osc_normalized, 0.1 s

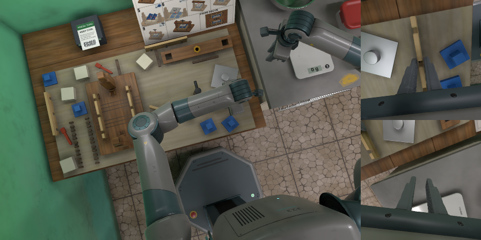R 594 -292 165, 0 -1 -100, 84 -54 0, 24. L 475 -93 48, 0 0 -100, -100 7 0, 17. Base. Camera 358 155 1199, 9 -3 -100, -30 -95 0

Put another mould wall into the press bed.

[0.000, 0.000, 0.000, 0.000, 0.000, 0.000, 0.62, 0.000, 0.000, 0.000, 0.000, 0.000, 0.000, 1.00, 0.000, 0.000, 0.000]
